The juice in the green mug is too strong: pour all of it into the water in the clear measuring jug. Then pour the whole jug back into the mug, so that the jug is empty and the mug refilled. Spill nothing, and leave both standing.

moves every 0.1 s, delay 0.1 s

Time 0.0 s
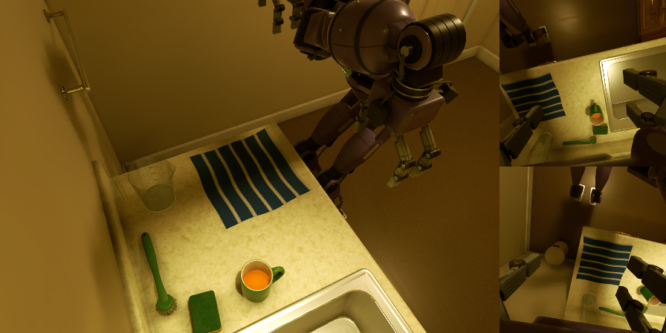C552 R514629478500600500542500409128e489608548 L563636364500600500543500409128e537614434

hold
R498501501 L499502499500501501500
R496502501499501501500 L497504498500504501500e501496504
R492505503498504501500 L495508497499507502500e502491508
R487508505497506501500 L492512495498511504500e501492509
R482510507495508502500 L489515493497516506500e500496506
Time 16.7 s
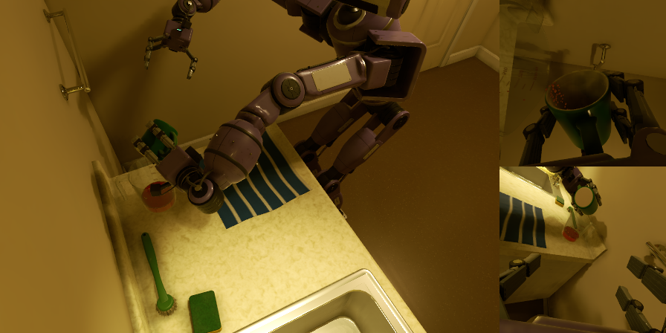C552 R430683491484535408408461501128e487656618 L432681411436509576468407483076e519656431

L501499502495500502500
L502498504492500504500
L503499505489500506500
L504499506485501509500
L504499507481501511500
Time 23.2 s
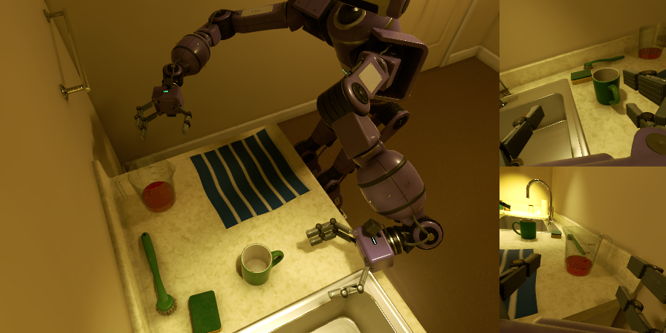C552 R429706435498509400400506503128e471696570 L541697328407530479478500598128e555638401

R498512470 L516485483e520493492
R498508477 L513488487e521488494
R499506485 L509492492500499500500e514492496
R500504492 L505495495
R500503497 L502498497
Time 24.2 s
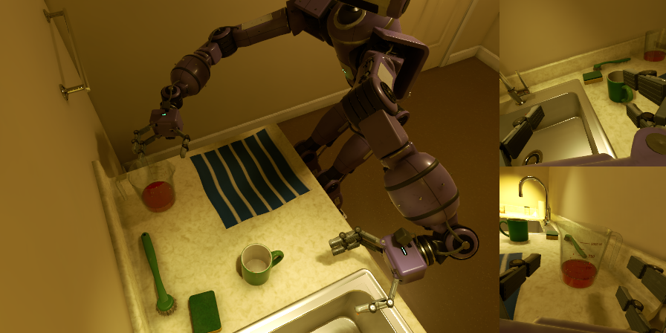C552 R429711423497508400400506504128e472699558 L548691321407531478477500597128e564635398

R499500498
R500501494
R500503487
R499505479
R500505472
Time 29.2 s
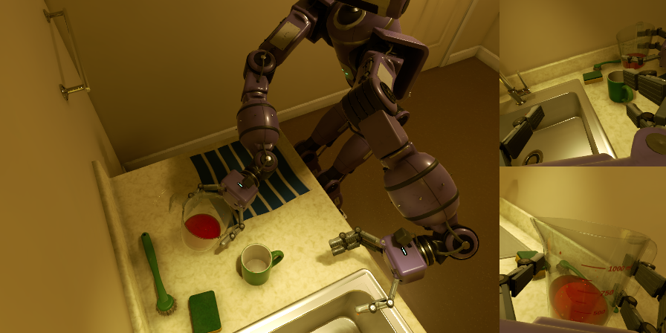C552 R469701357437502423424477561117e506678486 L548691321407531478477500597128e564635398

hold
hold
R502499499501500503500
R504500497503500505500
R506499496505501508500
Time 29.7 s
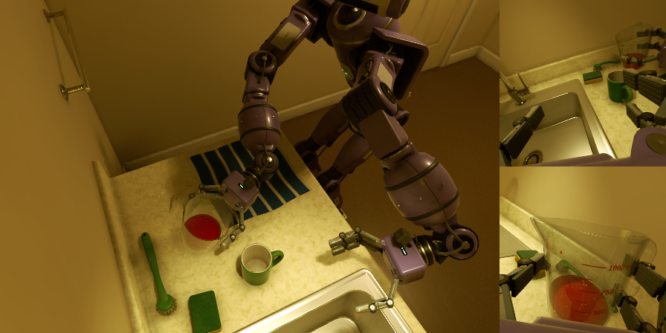C552 R469701357437501423425474561117e508678486 L548691321407531478477500597128e564635398

R508497497506501511500
R509494497508501514500
R509491497509500515500
R510488497509500515500
R510487496509500515500
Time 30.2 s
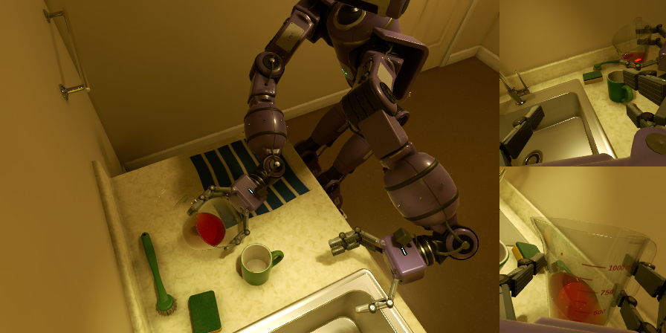C552 R474698355436497423435448556117e512676483 L548691321407531478477500597128e564635398

R509487496509500515500
R507490497508500515500
R505495497507500513500
R503499498506500510500
R503501499504500507500
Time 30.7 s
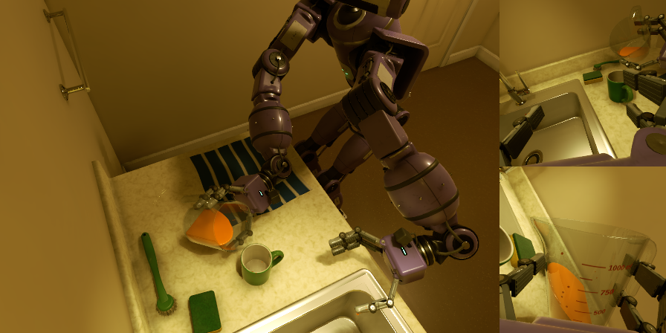C552 R478694353438491422453425546117e515673481 L548691321407531478477500597128e564635398

R502502500503500505500
R501502500502500504500
R500501499501500503500
R501501499501500502500
R501501500501500502500
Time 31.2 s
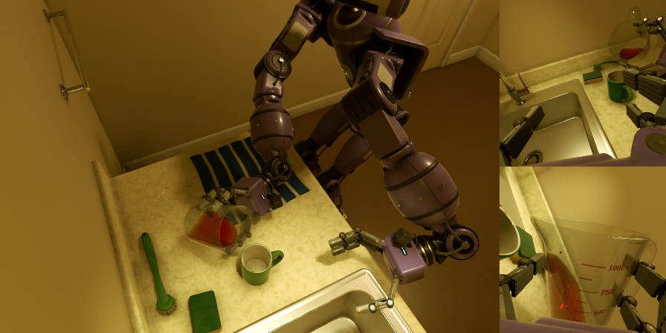C552 R479695352439489422460419543117e516674480 L548691321407531478477500597128e564635398

R501500500501500502500
R500500500501500502500
R500500500501500502500
R501501500501500502500
hold
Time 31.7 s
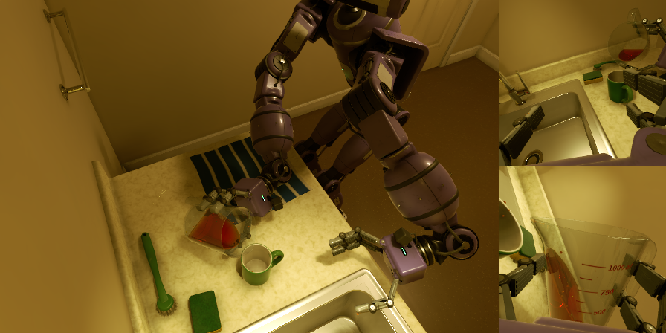C552 R479695352439488422463417542117e516675480 L548691321407531478477500597128e564635398

R501500500501500501500
R501500500502500502500
hold
R501499500501500502500
R501499500501500503500
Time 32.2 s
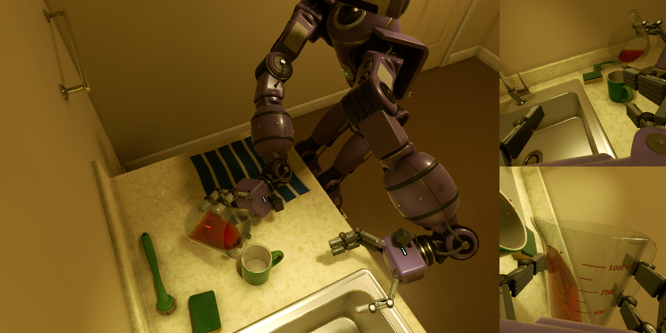C552 R479696352439488421465415540117e516675480 L548691321407531478477500597128e564635398

hold
R501500500501500502500
R501499499
R501499499501500502500
R501499500501500502500
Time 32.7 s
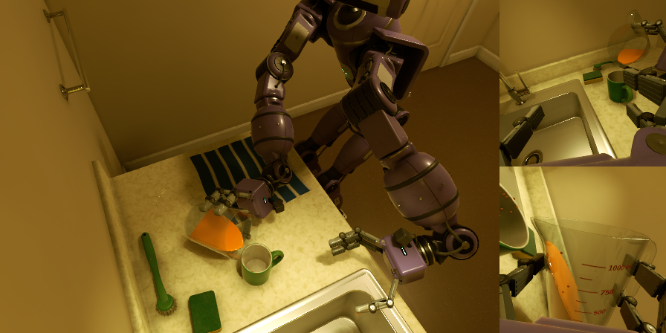C552 R480696352440487421468413539117e517675480 L548691321407531478477500597128e564635398

R501499500501500502500
R501498500502500502500
R501498500502500502500
R501498500501500503500
R501498499501500503500
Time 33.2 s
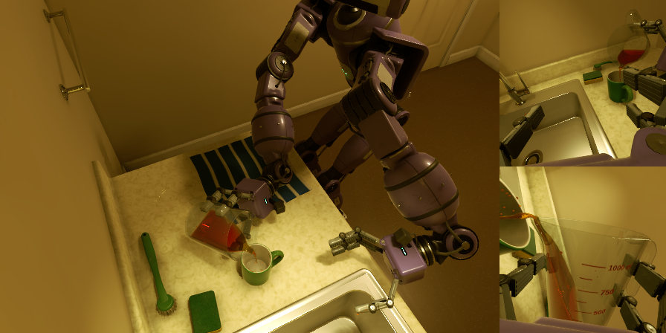C552 R480696352440487421472411536117e517675480 L548691321407531478477500597128e564635398

R501498499501500502500
R501498500501500502500
R501498500502500503500
R501497500502500503500
R501496499501500503500
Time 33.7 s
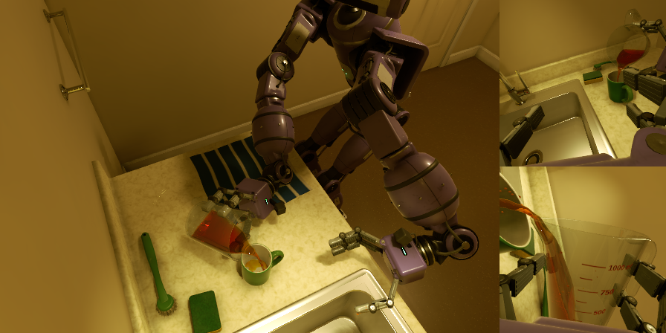C552 R481695351441486421476409534117e518674479 L548691321407531478477500597128e564635398

R501497499501500503500
R502497499502500503500e503495498
R502496500502500504500
R502496500502500504500
R502496499503500505500
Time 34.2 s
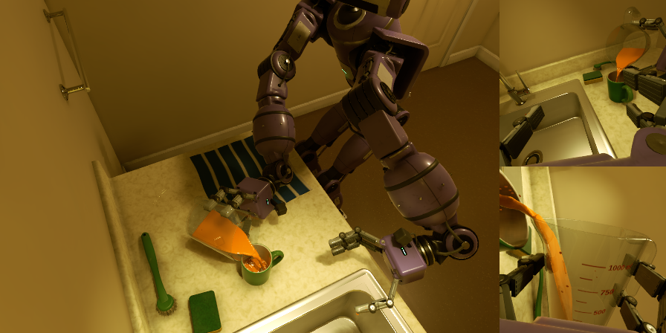C552 R482694351442485420482407531117e518672479 L548691321407531478477500597128e564635398

R502494498504500506500
R503494498504500507500
R505493498504500508500
R506492498505500509500
R505493497506500510500
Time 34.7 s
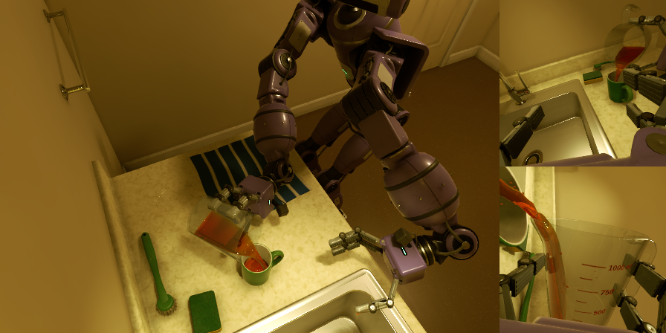C552 R484690350444483419497403523117e519670478 L548691321407531478477500597128e564635398

R505493497506500510500
R507493496506500510500
R508492496506500511500
R509492495507500513500e501500499
R509492495507500513500e499502500
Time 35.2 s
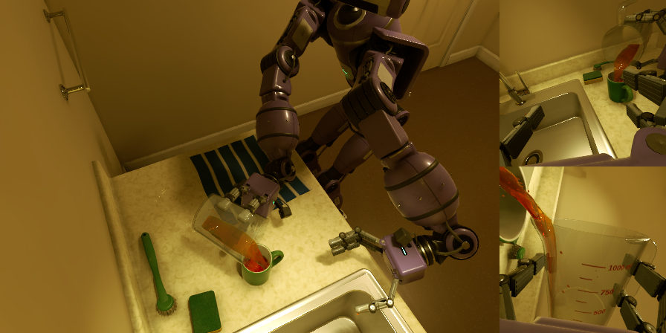C552 R487686348448481417516402512117e521668478 L548691321407530478477500597128e564635398

R507495497505500510500e500500500
R505496497504500507500
R503498498502500504500
hold
hold
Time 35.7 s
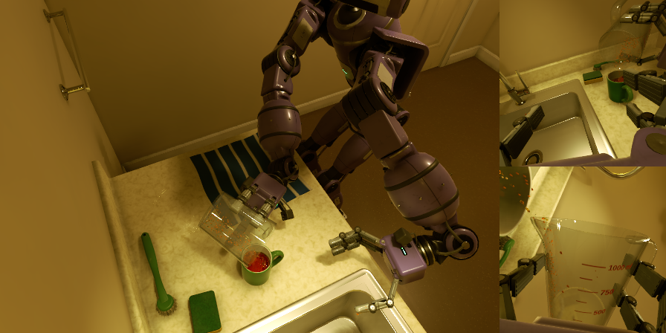C552 R490684346450480416530405505117e522667477 L548691321407531478477500597128e564635398

hold
hold
hold
hold
hold
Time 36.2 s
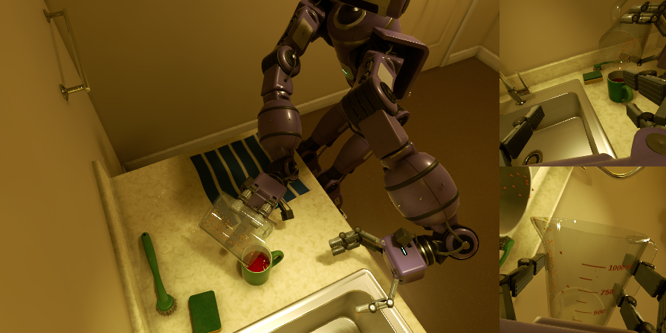C552 R490684346450480416530405505117e522667477 L548691321407531478477500597128e564635398

hold
hold
hold
hold
hold
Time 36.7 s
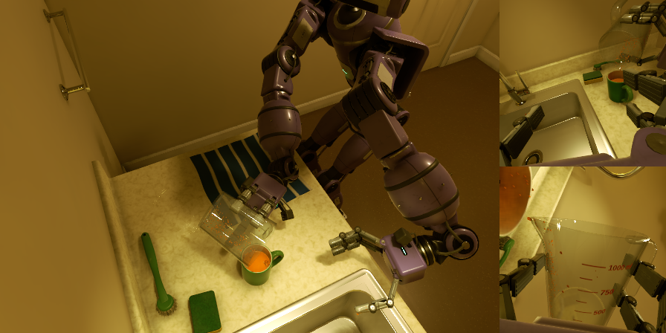C552 R490684346450480416530405505117e521667477 L548691321407531478477500597128e564635398

hold
hold
hold
hold
hold
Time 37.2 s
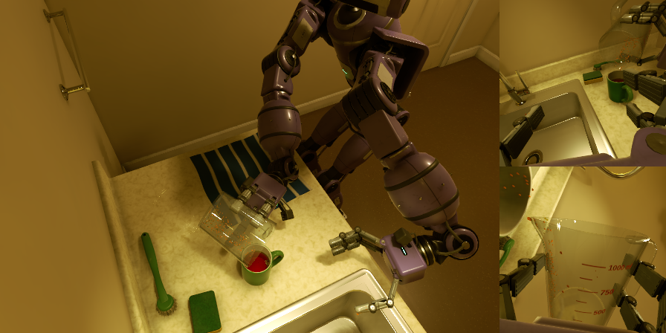C552 R490684346450480416530405505117e521667477 L548691321407531478477500597128e564635398

R499501501499500498500
R497502502498500496500
R495503503496500493500
R493505504494500490500
R490508506492500486500
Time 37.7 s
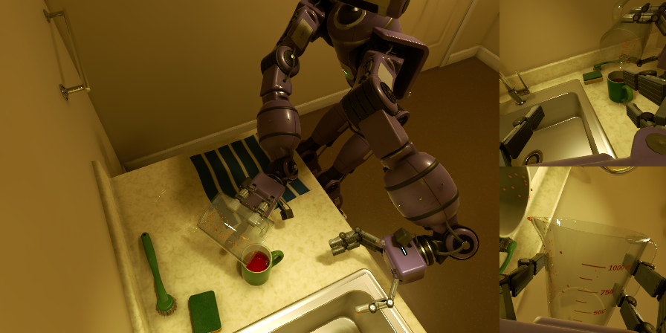C552 R488686347449481416521403509117e520669478 L548691321407531478477500597128e564635398

R488510507490500483500
R488512507489500481500
R488515506488500479500
R489515506487500479500
R491514506488500479500
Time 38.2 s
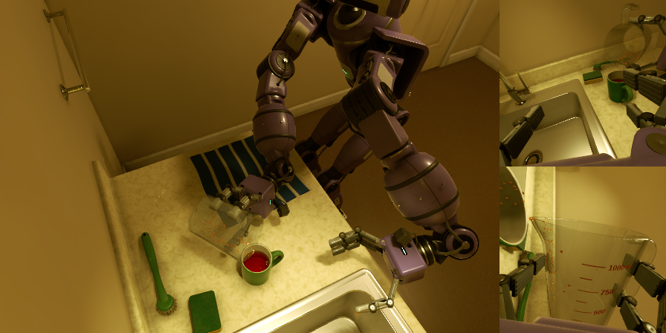C552 R482693350442484420485405529117e517676480 L548691321407531478477500597128e564635398

R492505505488500478500
R492496505488500478500
R491497505488500479500
R491502505487499479500
R491509505487499479500
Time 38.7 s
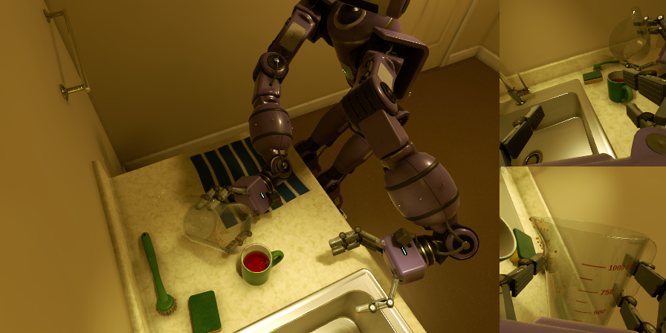C552 R477694353437492423449430549117e512677483 L548691321407530478477500597128e564635398

R490515506488500479500
R491514505488500478500
R490509507488499478500
R482501515488496479500
R474495524489493480500
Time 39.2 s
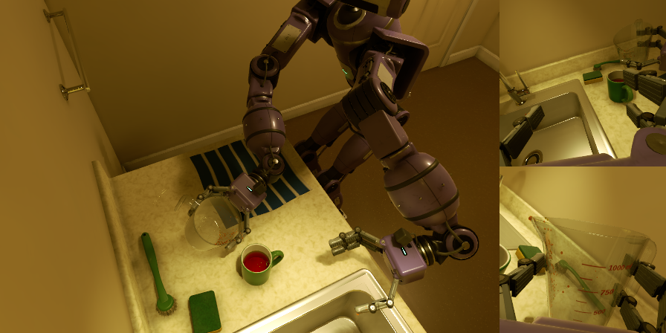C552 R470700358438503422424475560117e504682489 L548691321407530479477500597128e564635398

R465493533491488481500
R461496538493484484500
R458500540496481488500
R457502540498480492500
R457502539499480497500
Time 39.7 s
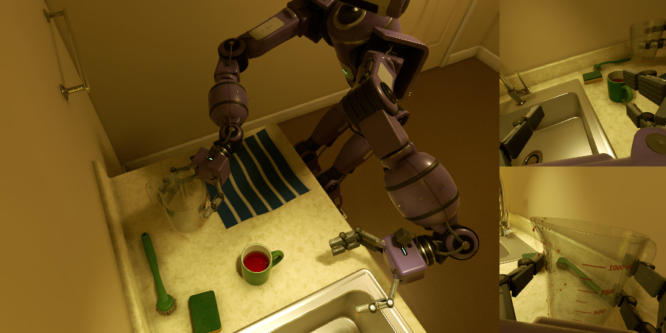C552 R451699376461508408408504539117e478682519 L548691321407530479477500597128e564635397

R457502539500480500500
R459507539500481501500
R463514536500483501500
R477524522500490500500
R492530508500497500500
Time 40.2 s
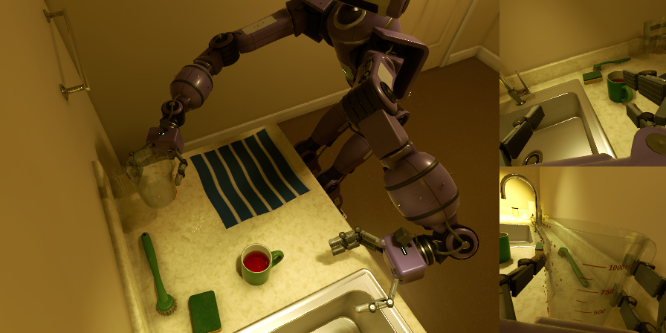C552 R428703396495509400400506505117e476692528 L548691321407531478477500597128e564635398

R500527500
R500518499
R500510500500500500500
R500505500500500500514
R500503500
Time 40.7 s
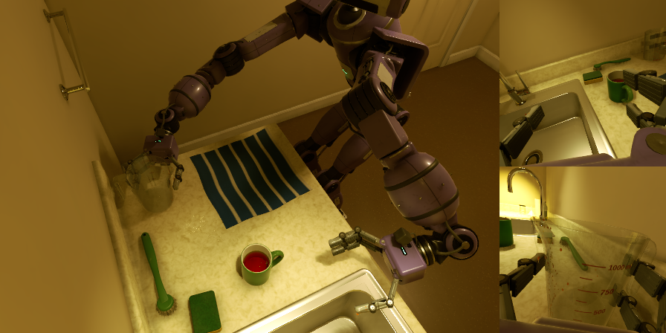C552 R428714397497508400400506504117e479697526 L548691321407531478477500597128e564635398

L500500500
hold
hold
hold
hold
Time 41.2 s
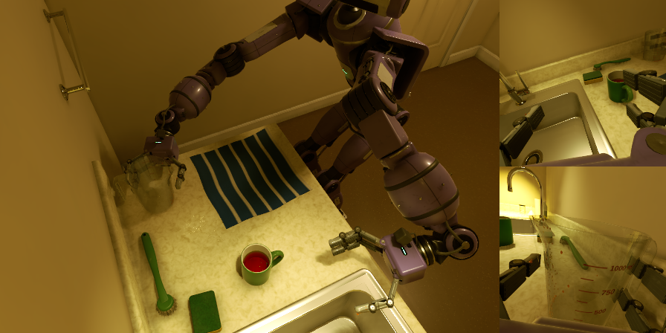C552 R428715397496508400400506504128e479698526 L548691321407531478477500597128e564635398

hold
R500500504
R500499509
R500499517
R501497523
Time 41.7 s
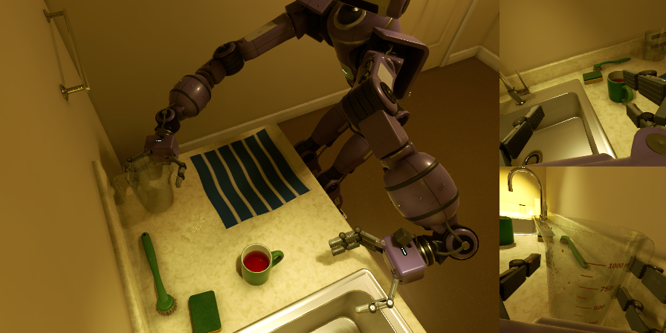C552 R428715401496509400400506504128e477698532 L548691321407530479477500597128e564635398

R502496532
R503494538
R502485537e489489543
R501474531
R501469522
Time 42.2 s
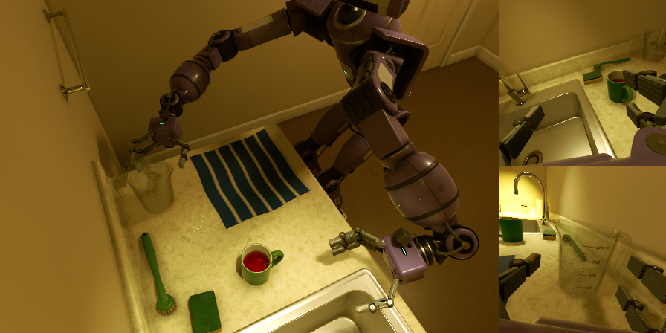C552 R428709418496508400400506505128e470694555 L548691321407530479477500597128e564635398

R501472514
R501478508
R500486505
R500494502
hold
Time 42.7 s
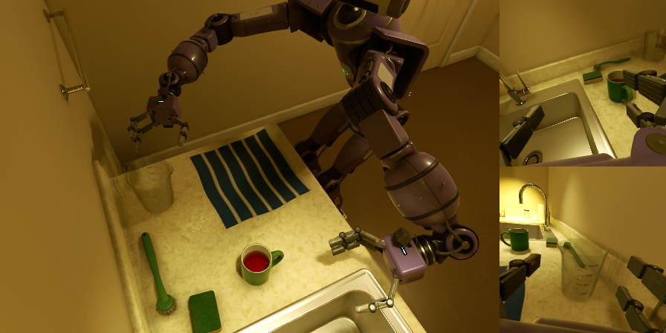C552 R429697424496508400400506504128e468687561 L548691321407530478477500597128e564635398

hold
hold
hold
hold
hold
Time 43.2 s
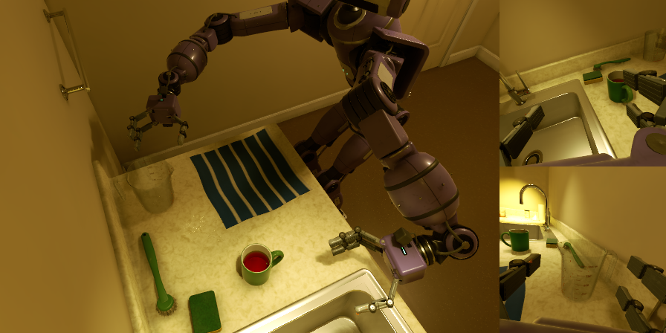C552 R429698424496508400400506504128e469687561 L548691321407531478477500597128e564635398

hold
hold
hold
hold
hold
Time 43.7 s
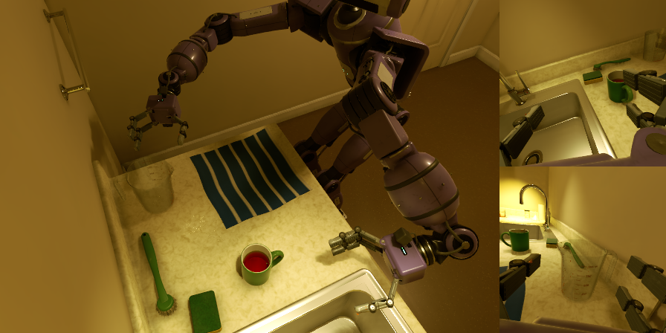C552 R429698424496508400400506504128e469687561 L548691321407531478477500597128e564635398

hold
hold
hold
hold
hold
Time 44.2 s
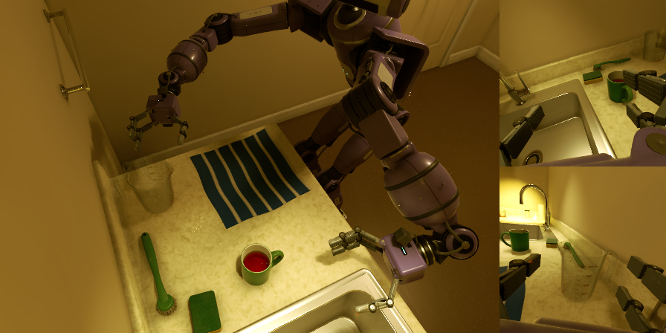C552 R429698424496508400400506504128e469687561 L548691321407531478477500597128e564635398

done
